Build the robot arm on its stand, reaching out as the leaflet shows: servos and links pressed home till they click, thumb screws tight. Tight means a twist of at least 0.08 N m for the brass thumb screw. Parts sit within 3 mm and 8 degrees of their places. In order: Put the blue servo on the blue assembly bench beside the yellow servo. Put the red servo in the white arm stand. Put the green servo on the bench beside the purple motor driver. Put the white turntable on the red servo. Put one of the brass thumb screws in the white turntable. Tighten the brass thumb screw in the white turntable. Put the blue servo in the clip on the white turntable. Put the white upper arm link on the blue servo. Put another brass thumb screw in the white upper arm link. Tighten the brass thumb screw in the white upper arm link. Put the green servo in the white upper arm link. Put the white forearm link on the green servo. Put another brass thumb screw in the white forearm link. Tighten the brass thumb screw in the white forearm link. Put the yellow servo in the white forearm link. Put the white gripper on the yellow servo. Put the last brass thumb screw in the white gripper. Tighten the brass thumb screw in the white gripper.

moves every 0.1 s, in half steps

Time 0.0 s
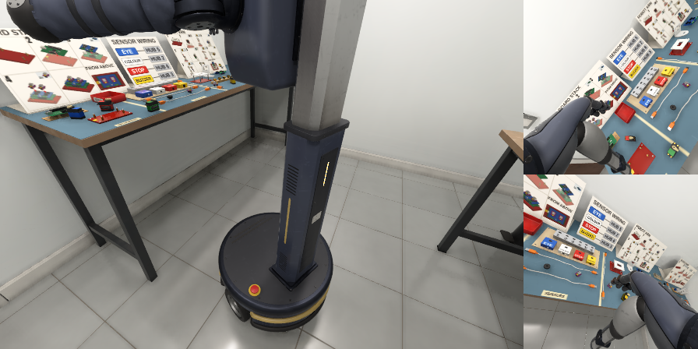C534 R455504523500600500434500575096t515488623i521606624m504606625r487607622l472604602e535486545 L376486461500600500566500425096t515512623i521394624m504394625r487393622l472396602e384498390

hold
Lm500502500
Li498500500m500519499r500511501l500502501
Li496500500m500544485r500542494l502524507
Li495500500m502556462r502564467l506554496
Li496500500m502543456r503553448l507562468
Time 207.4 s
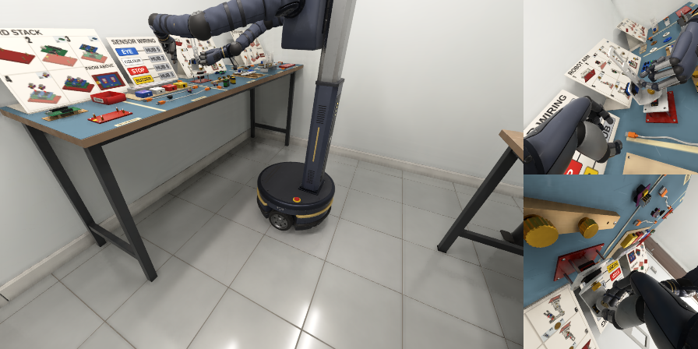C534 R409541615413506548457535417008t515534625i524557625m507557625r490540566l479539559e509490665 L381538587497597526512526404019t515477624i515429625m506457574r491460566l478461559e443500500

R522486514455528487500t500502499
R515490516451530485500t500503499e511496515 L501498499
R511492521450530484500t500498499i500504500m500504500 L506500500
R510492525448530483500t500489500i500513500m500513500 L531506504498498493500t500494499i500505499e505498480
R511492529448530483500t500488500i500513500m500513500 L564512512496496486500t500498500i500502500e508498467
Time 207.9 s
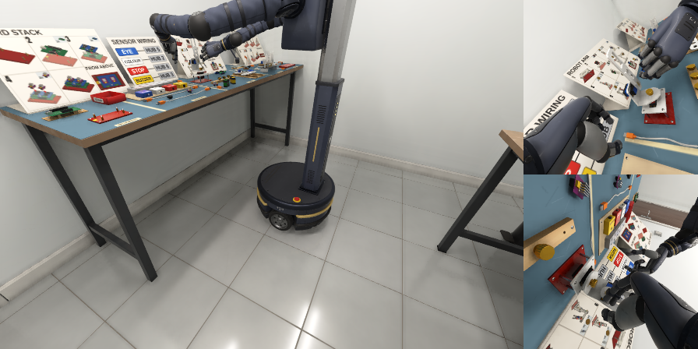C534 R415540621433546558436503424014t515532624i524561625m507562625r490540566l479539559e513490669 L384538587498597525513525404018t515477624i515430625m506457574r491460566l478461559e443500498

R510488533448528483500 L592516518495494482500t501493499i501506499m500500499
R509488541448526480500 L605520524493494478500t500502500i500499500m499500500
R505488548448522480500 L608522530492492476500t500501500i500499500
R500492554445518480500 L605524536493492475500m500500501
R493494561447514479500 L601526543493492472500
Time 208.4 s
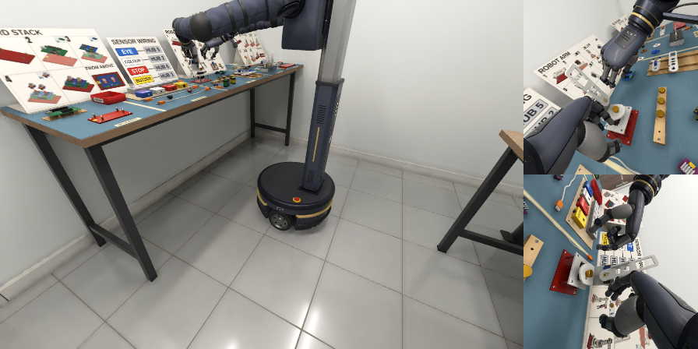C534 R418538632458582538418483445033t515523624i524571625m507571625r490540566l479539559e520488677 L412544594517597520524516404016t515475624i516431625m506457574r491460566l478461559e446501491

R488492567447508479500 L594530548491492471500e495506523
R485492567451502483500e518494516 L579528547492492474500
R485494564457500485500e515526508 L562526545493492478500
R486498557463496488500e507538498 L549530539495494482500
R487496550468494490500e498534490 L532536524497496489500
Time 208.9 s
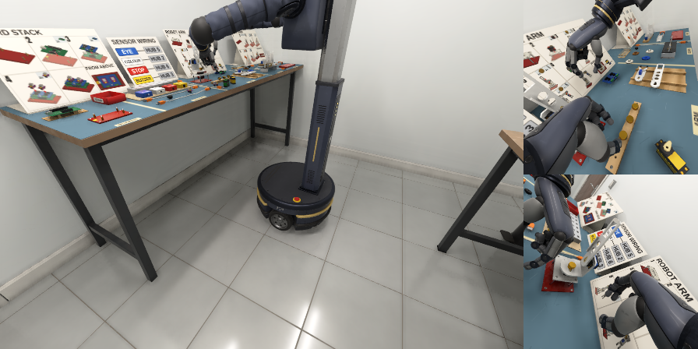C534 R414537649473596499414476456033t515523624i524571625m507571625r490540566l479539559e524489680 L434551606537592515533502406016t515475624i515431625m506457574r491460566l478461559e445504499

R492498533477496493500 L516534512497498494500
R496498513490498496500 L507518504
hold
hold
hold
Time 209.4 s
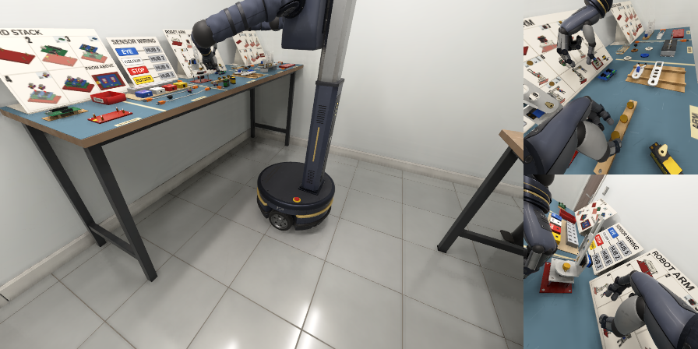C534 R413537653477597488414474457033t515523624i524571625m507571625r490540566l479539559e523492678 L436556608539591514534500406016t515475624i515431625m506457574r491460566l478461559e445506501

L499500501
hold
L500504500
L500510503501500499500
L500518503t500499500
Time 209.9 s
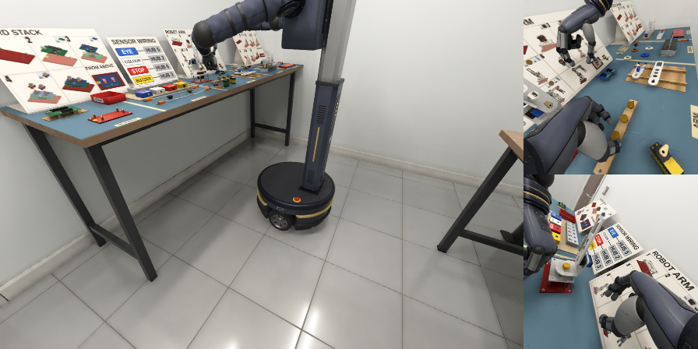C534 R413537653477597489414474457033t515523624i524571625m507571625r490540566l479539559e523492678 L436557608540591515534500406016t515475624i515431625m506457574r491460566l478461559e445507502

L500522503t501491498i501508498m500500498r500500499l500500499
L500522500t500499500i500501500m500499500r499500500l500500501
L500518497t501490498i501509498m500500498r499500499l501500499
R500500500 L501512499t499502501i499497501m500500501r500500501l501500501
L500506500t499499501i499501501
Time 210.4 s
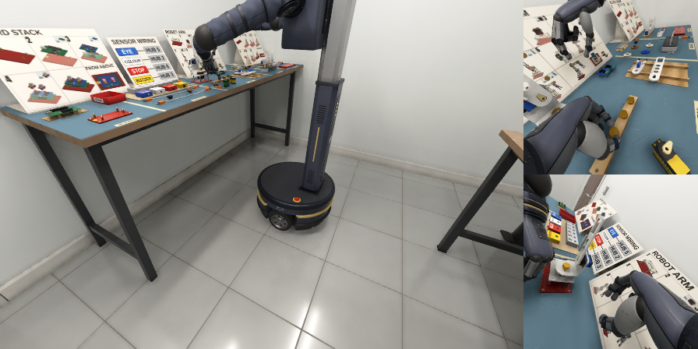C534 R413537653477597489414474457033t515523624i524571625m507571625r490540566l479539559e523492678 L436562608540590515534500406007t516469623i516437624m506456573r490460565l479461559e446510503

L500504500t500499500i500502500
Lt502481494i503519494m500500498r500500498l500500498
Lt504466485i506533485m500500497r500500497
Lt503472488i504527488m500500497
Lt502480493i503518493m500500497r500500497l501500497
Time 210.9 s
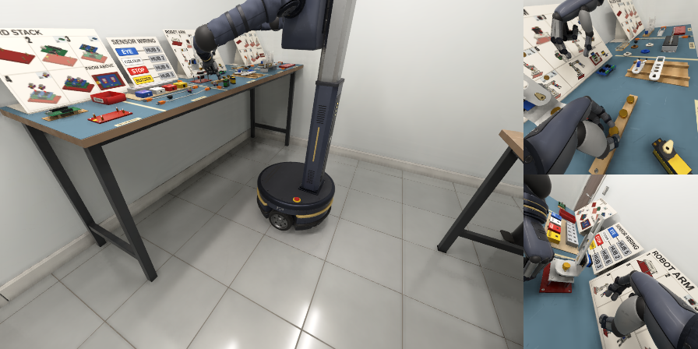C534 R413537653477597489414474457033t515523624i524571625m507571625r490540566l479539559e523492678 L436563608540591515534500406004t515467623i516439624m507457572r490460564l479461558e446510503

Lt501488497i501511497m500500497r500500497
Lt501490497i499510497m500500497
Lt502490497i499509497m500500497r500500497l500500498
L500498500t502492498i500507498m500500497l500500498
L500484500500498500500t502493498i501506498m500500497r500500497l500500498
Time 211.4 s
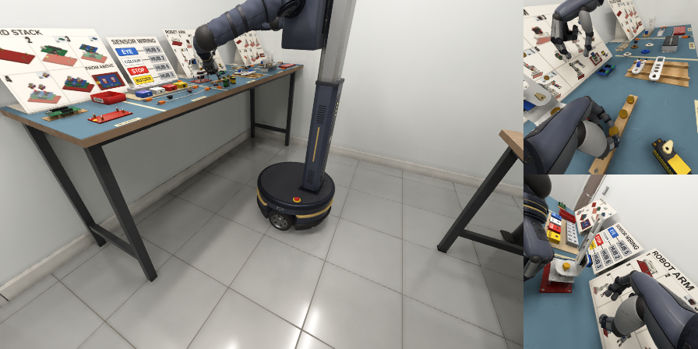C534 R413537653477597489414474457033t515523624i524571625m507571625r490540566l479539559e523492678 L436563608540591515534500406005t515467624i515438625m507456567r491460560l479460554e446510503

L500466500499498501500t501494498m500500497l500499498
L494458497495492509500r499499498
L487462496491484519500m500499498
L480472495489478530500t500491498i501508498l500499499
L474484493488474537500t501487496i502513496r500498499
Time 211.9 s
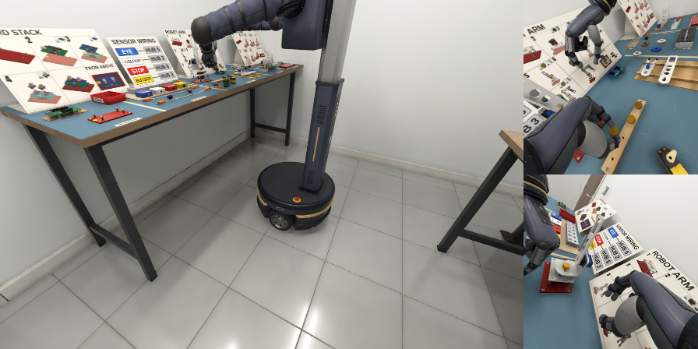C534 R413537653477597489414474457033t515523624i524571625m507571625r490540566l479539559e523492678 L433554608529595513542500409006t516468623i516438625m507456563r490459557l479459552e444503500

L470486492491472540500t501483495i502516495l500499499
L468484493495472544500t502482493i503518493
L468482493501474547500t502480493i503519493r500499499
L471482493504476549500t502478492i504521492
L474480493510482552500t502480493i504520492m500499500
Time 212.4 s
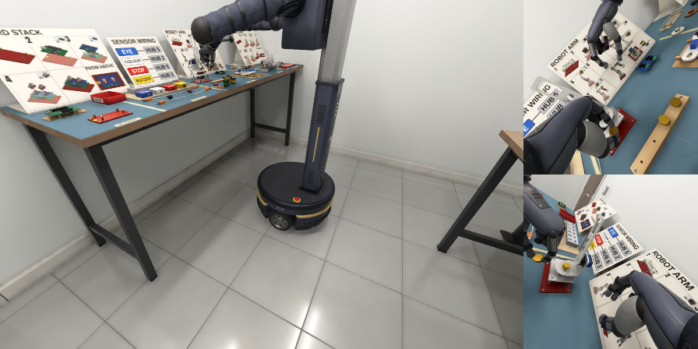C534 R413537653477597489414474457033t515523624i524571625m507571625r490540566l479539559e523492678 L423550606485598511561518423005t516467623i515438625m507456563r490457556l478458551e445505500

L479478497513488552500t502481493i503519493e512528495
L481478497515492552500t502483494i502518494e514528491
L484480499518500551500i502517494e518532486
L486484501520508550500t502484495i503516495e521534476
L489488501521516549500t502486496i502515495e524530473
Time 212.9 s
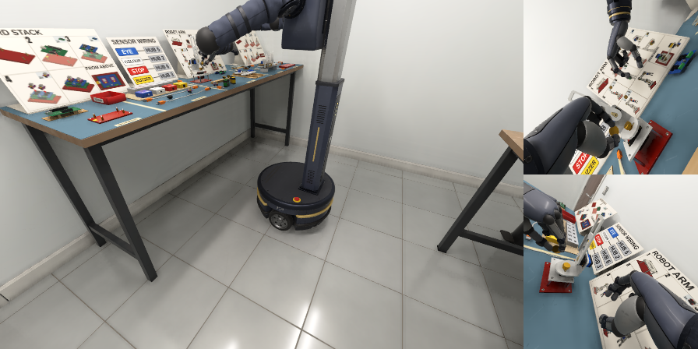C534 R413537653477597489414474457033t515523624i524571625m507571625r490540566l479539559e523492678 L415542606437574525544560433005t515467624i517438625m507455563r490457556l478458551e449513496

L496494502519522547500t501487496i501514495e524526470
L501498501516528544500t501488496i501513496
L506504503512534540500t501488496i501511496
L509508502508538536500t501489497
L510512504503540532500e503494484
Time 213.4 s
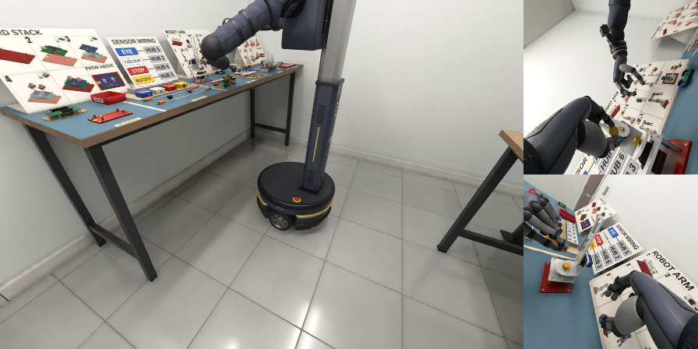C534 R413537653477597489414474457033t515523624i524571625m507571625r490540566l479539559e523492678 L416540607426540553498578438006t515467624i515438625m507455563r490457556l478458551e455518489

L509514505500538527500e491482495
L498514509498532520500t502486496i502512496
L484510515498524514500i502513496
L480504517498514509500t501488496i501510497
L482500511500506503500t500493498i501506499
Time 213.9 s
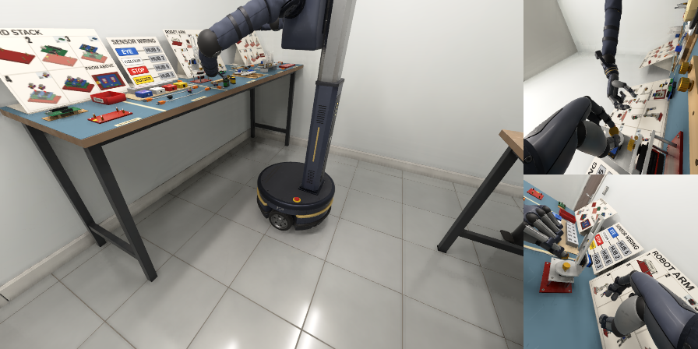C534 R413537653477597489414474457033t515523624i524571625m507571625r490540566l479539559e523492678 L414543611436529571468574441006t516467624i515438625m507455563r490457556l478458551e451513491

L489498506t500495499i501504499
L494500503t500496499i501505499m500501501r500500501l500500501
L496498502m500501502
Li500505499r500501502
L499498501t500496499i500504499m500500502l501501501
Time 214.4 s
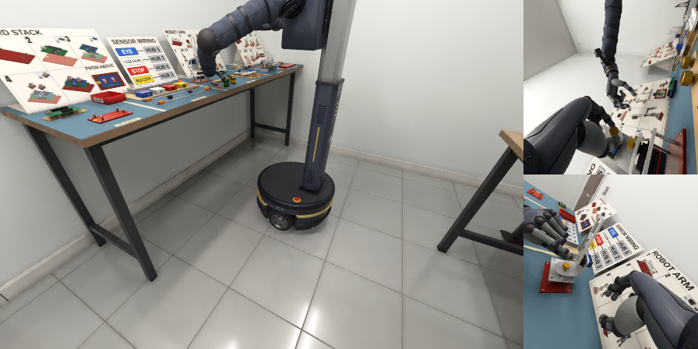C534 R413537653477597489414474457033t515523624i524571625m507571625r490540566l479539559e523492678 L412543612436529572468575442006t515468624i516437625m507456564r490457557l478458552e450513493

Lr500501502l501501501
Ll501501501
Lm500500501l500500501
Lt500497499l500500501
L496500502m500500502r500500501
L490500505497502500500
